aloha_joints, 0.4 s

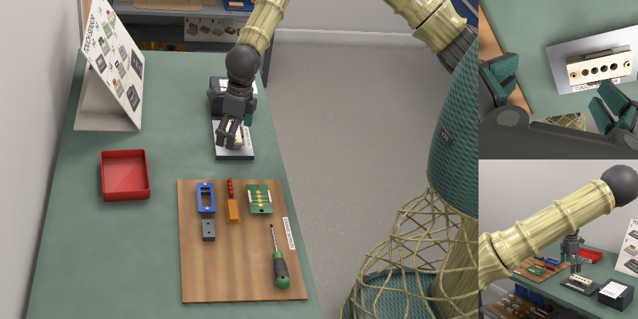R joints 125 36 42 108 -68 -60 -92, 716 -187 82, 0 0 -100, -56 -83 0, 112. Torso joints 627. Base. Camera 1035 1084 1066, -20 -75 -63, -98 18 10
[2.186, 0.631, 0.737, 1.889, -1.187, -1.041, -1.606, 1.00, 0.627, 0.000, 0.000, 0.000]

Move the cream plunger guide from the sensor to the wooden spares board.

[2.183, 0.777, 0.732, 1.928, -1.269, -1.089, -2.147, 1.00, 0.626, 0.000, 0.000, 0.000]
